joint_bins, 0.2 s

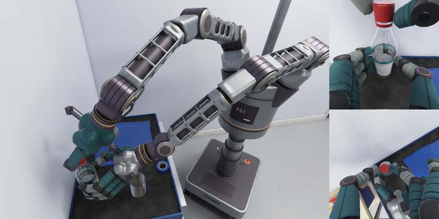R joints -2 64 -13 43 139 -60 0, 1007 -412 248, 25 -45 -86, -95 -27 -14, 39, tips 0 -34 232, 37 148 219, 0 33 234, -37 147 220. L joints -21 89 0 51 135 15 -73, 1001 -413 102, 64 -63 -43, -70 -71 0, 66, tips 0 48 231, 37 -43 234, 0 -47 234, -37 -44 234. Torso joints 304. Camera 1224 85 834, -67 -42 -61, -55 84 2

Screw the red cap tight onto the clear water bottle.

129 116 128 152 126 151 113 50 128 128 128 128 135 122 128 128 128 128 135 122 128 129 128 127 127 128 128 65 128 128 128 128 128 128 128 128 128 128 128 128 129
